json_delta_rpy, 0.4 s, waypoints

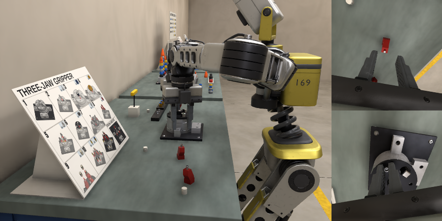R 362 -45 945, 0 0 -100, -93 -36 0, 9. L 315 237 970, 0 0 -100, -95 -30 0, 36. Base. Camera 242 1135 1257, 13 -96 -26, -99 -13 0

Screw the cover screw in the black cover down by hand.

{"right": {"position": {"x": 1.2, "y": -0.7, "z": -1.0}, "rotation": {"roll": 0.2, "pitch": -0.4, "yaw": -2.8}, "grip": 0.00}, "left": {"position": {"x": 0.6, "y": -0.2, "z": -0.3}}}
